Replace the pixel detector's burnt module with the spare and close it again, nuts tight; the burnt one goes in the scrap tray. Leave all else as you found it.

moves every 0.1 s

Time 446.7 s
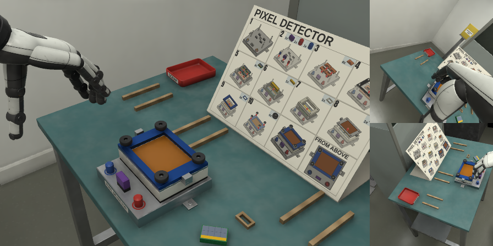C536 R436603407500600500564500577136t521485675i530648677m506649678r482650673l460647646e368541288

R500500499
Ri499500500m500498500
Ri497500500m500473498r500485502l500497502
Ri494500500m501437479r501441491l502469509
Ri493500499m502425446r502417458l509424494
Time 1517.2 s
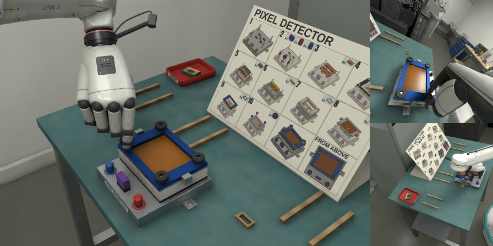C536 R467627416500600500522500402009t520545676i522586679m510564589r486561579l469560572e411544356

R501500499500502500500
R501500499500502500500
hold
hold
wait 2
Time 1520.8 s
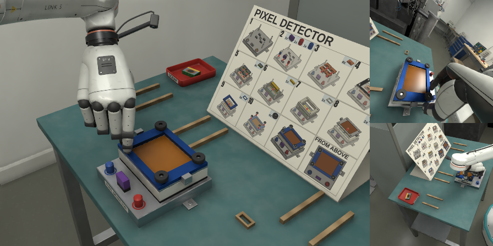C536 R467627416500600500520500402026t521533676i521599678m509562598r486557587l469557579e412544356

Ri500499500m500500503r500501505l500500502
Rm500500503r500500503l500500502
Rm500500503r500499502l501500502
Rm500500503r500499501l501500502
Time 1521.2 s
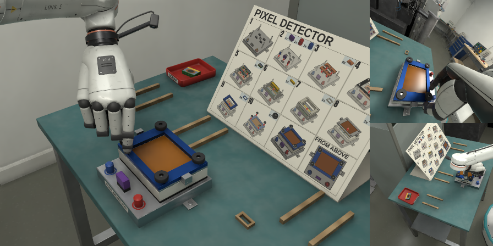C536 R467627416500600500520500402024t521535677i521599678m509562602r486558593l469557583e412544356

R499496499m500500503l501499501
R499491499m500500503l500499501
R499484499l500499501
R499479499
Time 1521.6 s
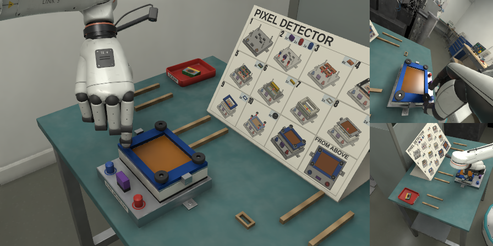C536 R467622416500600500520500402024t521535677i521599678m509561605r486557594l470555584e411544356

R498476499
R496475500
R491473502499497500500t500496500i500503500
R485472506499491500500
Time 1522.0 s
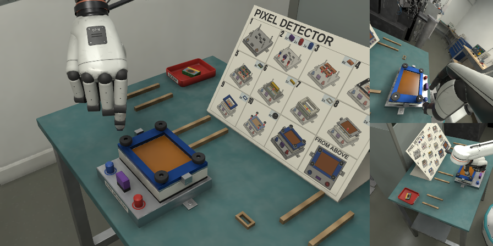C536 R464611417500600500524500403027t521533677i522600678m509562606r486557594l470555585e410543354

R480475509500487500500t500495500i500505500
R475478510500485500500t501491500i500509500
R473480511500485500500t501496500i500504500
R472481512500485500500t500493500i500507500
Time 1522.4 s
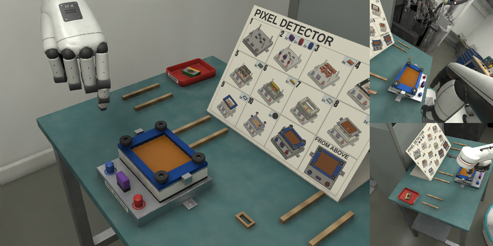C536 R454602422500600500542500409038t522525677i522608678m509562606r486557594l470555585e406542351

R473483512500484501500t500497500i500503500
R474483512500485501500t500492500i500508500
R475482513500486501500t500497500i500503500
R477484513500487501500t500493500i500507500
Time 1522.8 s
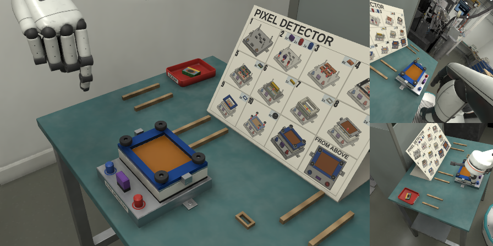C536 R441593428500600500564500423048t522519677i522614678m509562606r486557594l470555585e403541349

R479486511500488501500t500497500i500502500
R481487508501489500500t500492500i500507500
R484489506501491500500t500497500i500503500
R488491505501493501500t500493500i500507500
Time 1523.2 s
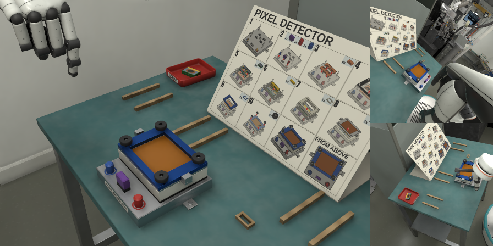C536 R433588432500600500575500434057t522512677i521621678m509562606r486557594l470555585e401541349

R492494503500495501500t500489500i500511500
Rt500485500i500515500
Rt500483500i500516500
Rt500484499i500515499
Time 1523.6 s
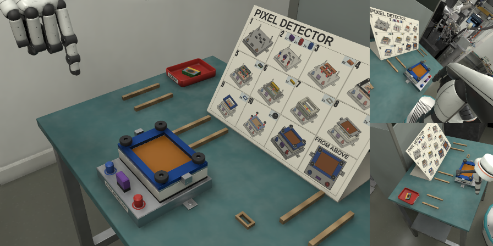C536 R432587433500600499577500437088t521492677i521641678m509562606r486557594l470555585e400541349

Rt500489498i500510498
hold
hold
hold
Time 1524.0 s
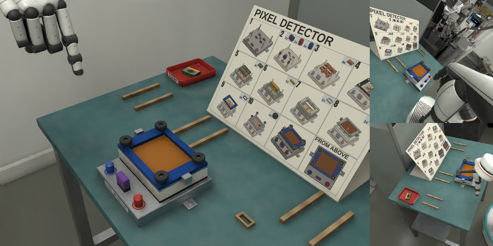C536 R432587433500600500577500436099t521485675i521649676m509562606r486557594l470555585e400541348

hold
hold
hold
hold
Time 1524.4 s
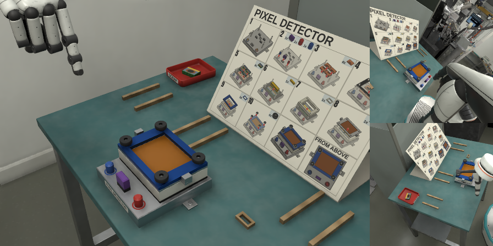C536 R432587433500600500577500436099t521484675i521649676m509562606r486557594l470555585e400541348

hold
hold
hold
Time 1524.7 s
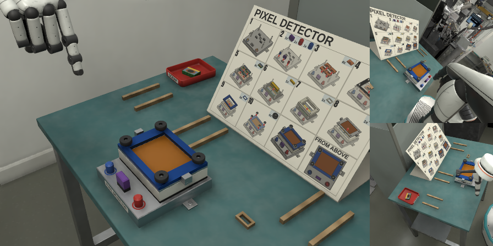C536 R432587433500600500577500436099t521484675i521649676m509562606r486557594l470555585e400541348

hold
hold
hold
hold
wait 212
done
